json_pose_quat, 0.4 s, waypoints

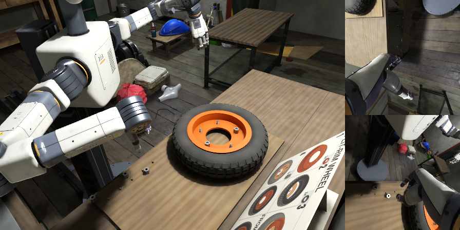R 316 -311 153, 4 0 -100, -38 92 -1, 13, tips 15 27 124, 15 66 126, 6 44 74, -10 40 66, -21 39 60. L 461 408 226, 4 73 -69, -27 67 69, 96, tips 15 12 123, 21 -105 124, 4 -106 125, -13 -107 121, -28 -104 103. Base. Camera 543 -835 700, -15 77 -62, 99 14 -7
{"right": {"position": [0.316, -0.311, 0.153], "rotation": [0.020, -0.195, 0.981, -0.003], "gripper": 0.013, "thumb": [0.015, 0.027, 0.124], "index": [0.015, 0.066, 0.126], "middle": [0.006, 0.044, 0.074], "ring": [-0.010, 0.040, 0.066], "little": [-0.021, 0.039, 0.060]}, "left": {"position": [0.461, 0.408, 0.226], "rotation": [0.070, -0.116, 0.911, 0.390], "gripper": 0.096, "thumb": [0.015, 0.012, 0.123], "index": [0.021, -0.105, 0.124], "middle": [0.004, -0.106, 0.125], "ring": [-0.013, -0.107, 0.121], "little": [-0.028, -0.104, 0.103]}, "base": [0.000, 0.000, 0.000]}

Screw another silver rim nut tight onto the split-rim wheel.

{"right": {"position": [0.264, -0.338, 0.096], "rotation": [-0.002, -0.232, 0.973, -0.001], "middle": [0.006, 0.044, 0.075], "little": [-0.021, 0.039, 0.059]}, "left": {"index": [0.021, -0.106, 0.124], "ring": [-0.012, -0.107, 0.121], "little": [-0.028, -0.104, 0.102]}}
